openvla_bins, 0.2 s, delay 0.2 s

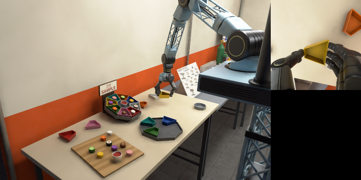R 233 26 1744, -4 93 36, -94 -16 30, 70, tips 0 -49 176, 30 45 178, 0 45 178, -30 45 178. Camera 717, 1 -94 -34

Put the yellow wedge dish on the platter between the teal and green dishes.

127 138 98 128 122 126 92 128 128 128 128 128 128 128 128 128 128 128 128
